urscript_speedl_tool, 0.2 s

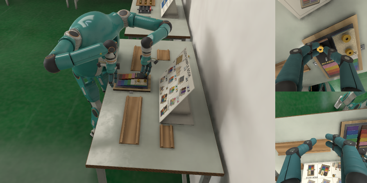R -136 815 1059, 1 100 0, 11 0 99, 23, tips 0 -21 145, 12 19 146, -12 20 147. L 63 903 1275, 0 100 0, -53 0 -85, 9, tips 0 14 145, 12 -12 146, -12 -12 145. Base. Camera 1813, 1 64 77, 100 -1 0

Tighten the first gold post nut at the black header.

speedl(in_tool([0.000, 0.000, 0.000, 0.00, 0.00, 0.00]), a=5) # right
rq_move(207) # right
set_thumb([0.000, 0.000, 0.000]) # right
set_index([0.000, 0.000, 0.000]) # right
set_middle([0.000, 0.000, 0.000]) # right
speedl(in_tool([-0.004, -0.001, 0.000, 0.01, 0.00, 1.98]), a=5) # left
rq_move(255) # left
set_thumb([0.000, 0.014, 0.003]) # left
set_index([0.000, -0.017, 0.004]) # left
set_middle([0.000, -0.014, 0.008]) # left
set_base([0.000, 0.000, 0.00])
